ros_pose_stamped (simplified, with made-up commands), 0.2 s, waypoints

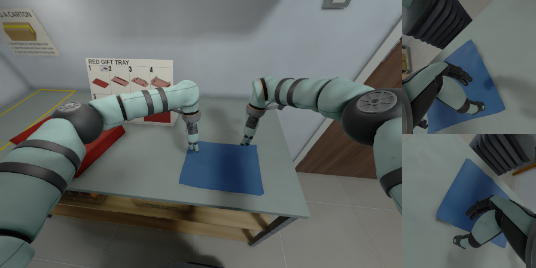R 616 -107 847, 38 -3 -93, -88 31 -37, 48, tips 13 9 104, 18 70 106, 3 70 105. L 566 108 845, 38 3 -93, 89 28 37, 48, tips 13 -9 104, 18 -69 105, 3 -70 105. Base. Head 8 36. Camera 180 12 1312, 67 11 -73, 13 -99 -3
right_pose: {position: {x: 0.6162, y: -0.1069, z: 0.8465}, orientation: {x: -0.576, y: 0.794, z: -0.124, w: 0.148}}
right_gripper: {position: 0.0479}
right_thumb: {thumb_x: 0.0129, thumb_y: 0.0095, thumb_z: 0.1041}
right_index: {index_x: 0.0179, index_y: 0.0698, index_z: 0.1055}
right_middle: {middle_x: 0.0031, middle_y: 0.0700, middle_z: 0.1051}
left_pose: {position: {x: 0.5661, y: 0.1083, z: 0.8447}, orientation: {x: 0.586, y: 0.787, z: 0.128, w: 0.143}}
left_gripper: {position: 0.0480}
left_thumb: {thumb_x: 0.0127, thumb_y: -0.0089, thumb_z: 0.1044}
left_index: {index_x: 0.0178, index_y: -0.0694, index_z: 0.1052}
left_middle: {middle_x: 0.0035, middle_y: -0.0696, middle_z: 0.1051}
base: {forward: 0.0000, left: 0.0000, turn_left: 0.000}
head: {pan: 0.138, tilt: 0.629}

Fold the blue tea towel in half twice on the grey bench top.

right_pose: {position: {x: 0.6118, y: -0.1001, z: 0.8466}, orientation: {x: -0.526, y: 0.833, z: -0.102, w: 0.137}}
right_gripper: {position: 0.0483}
right_thumb: {thumb_x: 0.0130, thumb_y: 0.0091, thumb_z: 0.1041}
right_index: {index_x: 0.0179, index_y: 0.0700, index_z: 0.1055}
right_middle: {middle_x: 0.0031, middle_y: 0.0702, middle_z: 0.1051}
left_pose: {position: {x: 0.5473, y: 0.1018, z: 0.8458}, orientation: {x: 0.536, y: 0.827, z: 0.106, w: 0.128}}
left_gripper: {position: 0.0484}
left_thumb: {thumb_x: 0.0128, thumb_y: -0.0086, thumb_z: 0.1044}
left_index: {index_x: 0.0177, index_y: -0.0696, index_z: 0.1052}
left_middle: {middle_x: 0.0035, middle_y: -0.0698, middle_z: 0.1052}
base: {forward: 0.0000, left: -0.0001, turn_left: 0.001}
